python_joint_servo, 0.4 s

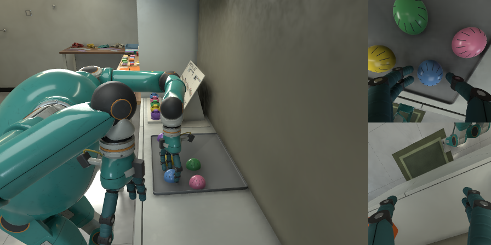R joints -28 81 82 124 -72 115 135, 250 -480 168, 0 0 -100, 36 93 0, 126, tips 0 -75 146, 12 74 147, -12 74 147. L joints 116 20 -76 95 -89 89 27, 381 -118 29, 0 0 -100, 29 -96 0, 63, tips 0 41 145, 12 -40 146, -12 -39 146. Torso joints 393. Base. Camera 301 -908 543, 14 91 -38, 99 -14 2
right.servo_j([-0.494, 1.410, 1.435, 2.159, -1.263, 2.013, 2.357])
right.gripper.move(0.126)
right.move_thumb(0.000, -0.075, 0.146)
right.move_index(0.012, 0.074, 0.147)
right.move_middle(-0.012, 0.074, 0.147)
left.servo_j([2.027, 0.353, -1.320, 1.664, -1.561, 1.553, 0.470])
left.gripper.move(0.063)
left.move_thumb(0.000, 0.041, 0.145)
left.move_index(0.012, -0.040, 0.146)
left.move_middle(-0.012, -0.039, 0.146)
torso.move(0.393)
base.move(0.000, 0.000, 0.000)

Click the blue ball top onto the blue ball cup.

left.servo_j([2.016, 0.350, -1.330, 1.664, -1.573, 1.543, 0.469])
left.gripper.move(0.059)
left.move_thumb(0.000, 0.037, 0.145)
left.move_index(0.012, -0.036, 0.146)
left.move_middle(-0.012, -0.035, 0.146)
